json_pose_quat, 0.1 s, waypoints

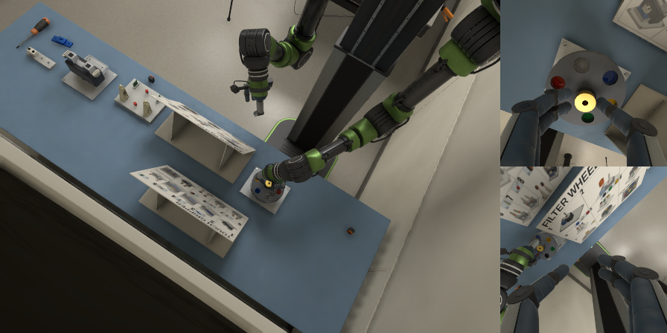R 397 -230 389, 0 0 -100, -64 -77 0, 41, tips 0 -30 145, 12 29 147, -12 29 147. L 504 -44 113, -2 2 -100, 34 -94 -3, 34, tips 0 26 146, 12 -25 146, -12 -25 146. Base. Camera 935 -24 1328, -34 -10 -93, -53 84 11
{"right": {"position": [0.397, -0.230, 0.389], "rotation": [0.001, 0.940, -0.340, -0.001], "gripper": 0.041, "thumb": [0.000, -0.030, 0.145], "index": [0.012, 0.029, 0.147], "middle": [-0.012, 0.029, 0.147]}, "left": {"position": [0.504, -0.044, 0.113], "rotation": [0.013, -0.985, -0.172, 0.006], "gripper": 0.034, "thumb": [0.000, 0.026, 0.146], "index": [0.012, -0.025, 0.146], "middle": [-0.012, -0.025, 0.146]}, "base": [0.000, 0.000, 0.000]}

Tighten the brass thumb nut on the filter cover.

{"right": {"rotation": [0.001, 0.942, -0.336, -0.001], "gripper": 0.042, "thumb": [0.000, -0.030, 0.146]}, "left": {"position": [0.506, -0.046, 0.114], "rotation": [0.002, -0.931, -0.365, -0.001], "index": [0.012, -0.024, 0.146]}, "base": [0.000, 0.001, 0.000]}
